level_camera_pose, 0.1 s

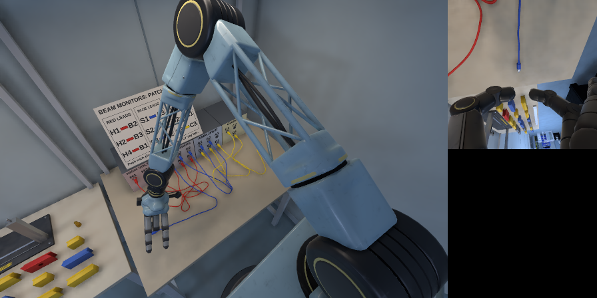R -303 825 337, -30 93 -23, 41 -9 -91, 24, tips 0 -25 158, 30 124 157, 0 22 160, -30 123 159. Camera 952, 0 75 67, 100 0 0
R424706334470593477541491409024t500500500i500500500m500500500r500500500

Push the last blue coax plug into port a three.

R423714334463589472542489410024r500502498
